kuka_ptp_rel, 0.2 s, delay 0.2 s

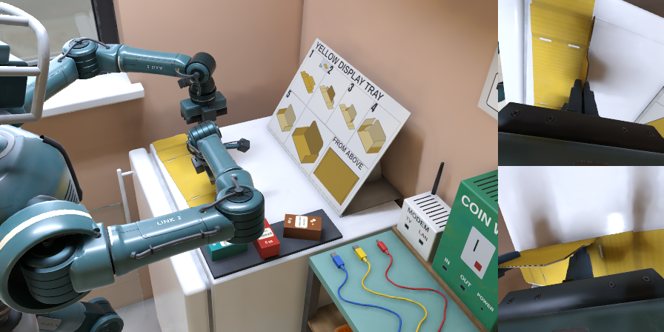R joints 89 16 -97 90 -105 60 -89, 515 52 32, 30 32 -90, -15 -92 -37, 0. L joints 95 28 -94 76 -86 89 -51, 547 147 82, 0 0 -100, 99 -16 0, 1. Torso joints 342. Base. Camera -17 -833 893, 46 63 -63, 81 -58 1

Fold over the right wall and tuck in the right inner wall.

R: PTP_REL {A1 0.99, A2 2.80, A3 -0.49, A4 4.26, A5 1.69, A6 2.68, A7 0.01}
R: GRIP(0.7)
L: PTP_REL {A1 -0.05, A2 -0.01, A3 0.00, A4 -0.13, A5 0.01, A6 -0.02, A7 -0.12}
L: GRIP(0.0)
